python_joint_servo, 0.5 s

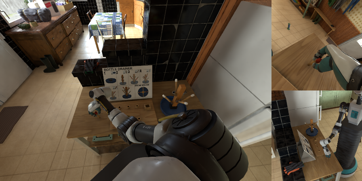R joints 30 -5 65 30 -81 -68, 538 -92 69, 0 0 -100, 36 93 0, 9, tips 15 35 125, 24 57 126, 6 61 125, -10 40 66, -21 39 59. Torso joints 457. Base. Head -42 48. Camera 51 -55 777, 50 -44 -75, -67 -75 0
arm.servo_j([0.530, -0.081, 1.138, 0.523, -1.408, -1.186])
arm.gripper.move(0.009)
arm.move_thumb(0.015, 0.035, 0.125)
arm.move_index(0.024, 0.057, 0.126)
arm.move_middle(0.006, 0.061, 0.125)
arm.move_ring(-0.010, 0.040, 0.066)
arm.move_little(-0.021, 0.039, 0.059)
torso.move(0.457)
base.move(0.000, 0.000, 0.000)
head.move(-0.728, 0.843)

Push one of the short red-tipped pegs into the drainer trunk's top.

arm.servo_j([0.525, -0.077, 1.201, 0.505, -1.460, -1.145])
arm.gripper.move(0.000)
arm.move_thumb(0.016, 0.047, 0.121)
arm.move_index(0.023, 0.050, 0.124)
arm.move_middle(0.006, 0.056, 0.123)
arm.move_ring(-0.010, 0.040, 0.063)
arm.move_little(-0.021, 0.039, 0.057)
head.move(-0.727, 0.842)
